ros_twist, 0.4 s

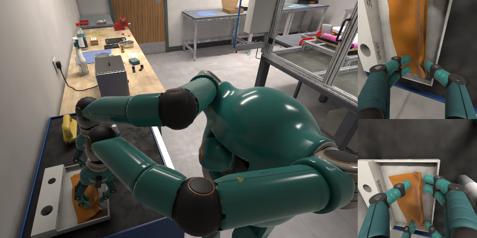R 471 -286 40, 19 -3 -98, -96 20 -19, 24, tips 0 -22 145, 12 20 146, -12 20 147. L 500 -146 39, 29 -6 -95, -93 19 -30, 26, tips 0 22 145, 12 -21 147, -12 -21 146. Base. Camera 472 309 619, -42 -69 -60, -85 53 -1

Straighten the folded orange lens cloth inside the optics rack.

right_twist: {linear: {x: -0.006, y: 0.000, z: 0.054}, angular: {x: 0.02, y: 0.11, z: 0.00}}
right_gripper: {position: 0.038}
right_thumb: {thumb_x: 0.000, thumb_y: -0.017, thumb_z: 0.000}
right_index: {index_x: 0.000, index_y: 0.015, index_z: 0.000}
right_middle: {middle_x: 0.000, middle_y: 0.018, middle_z: 0.000}
left_twist: {linear: {x: -0.003, y: 0.002, z: 0.053}, angular: {x: 0.02, y: 0.11, z: 0.00}}
left_gripper: {position: 0.038}
left_thumb: {thumb_x: 0.000, thumb_y: 0.013, thumb_z: 0.000}
left_index: {index_x: 0.000, index_y: -0.017, index_z: 0.000}
left_middle: {middle_x: 0.000, middle_y: -0.015, middle_z: 0.000}
cmd_vel: {linear: {x: 0.000, y: 0.000}, angular: {z: 0.000}}
